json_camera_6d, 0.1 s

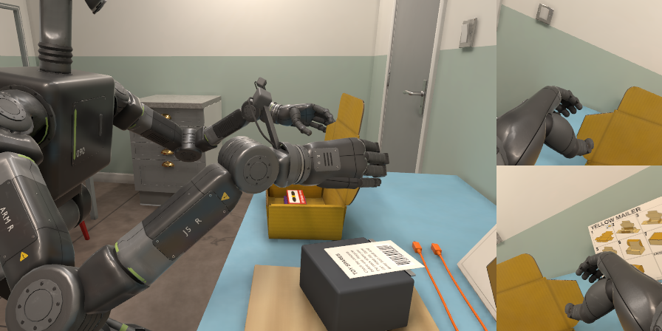R 183 -8 608, 48 14 87, 87 -16 -46, 53, tips 15 13 125, 21 81 125, 4 81 125, -12 82 122, -28 84 109. L 195 -106 948, 41 60 -68, -90 37 -22, 56, tips 15 -11 124, 21 -82 125, 4 -82 126, -13 -83 121, -28 -85 109. Base. Camera 356, 0 -96 -29
{"right": {"position": [0.183, -0.008, 0.608], "rotation": [-0.077, -0.978, 0.196, 0.873, -0.161, -0.461], "gripper": 0.053, "thumb": [0.015, 0.013, 0.125], "index": [0.021, 0.081, 0.125], "middle": [0.004, 0.081, 0.125], "ring": [-0.012, 0.082, 0.122], "little": [-0.028, 0.084, 0.109]}, "left": {"position": [0.195, -0.106, 0.948], "rotation": [-0.123, -0.707, -0.697, -0.903, 0.371, -0.217], "gripper": 0.056, "thumb": [0.015, -0.011, 0.124], "index": [0.021, -0.082, 0.125], "middle": [0.004, -0.082, 0.126], "ring": [-0.013, -0.083, 0.121], "little": [-0.028, -0.085, 0.109]}, "base": [0.000, 0.000, 0.000]}

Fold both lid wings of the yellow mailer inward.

{"right": {"position": [0.198, -0.005, 0.632], "rotation": [-0.112, -0.972, 0.208, 0.897, -0.189, -0.399], "gripper": 0.054, "thumb": [0.015, 0.012, 0.125], "index": [0.021, 0.081, 0.125], "middle": [0.004, 0.081, 0.125], "ring": [-0.012, 0.082, 0.122], "little": [-0.028, 0.084, 0.109]}, "left": {"position": [0.208, -0.090, 0.929], "rotation": [-0.151, -0.697, -0.701, -0.924, 0.352, -0.150], "gripper": 0.056, "thumb": [0.015, -0.011, 0.124], "index": [0.021, -0.082, 0.125], "middle": [0.004, -0.082, 0.126], "ring": [-0.013, -0.083, 0.121], "little": [-0.028, -0.085, 0.109]}, "base": [0.000, 0.000, 0.000]}
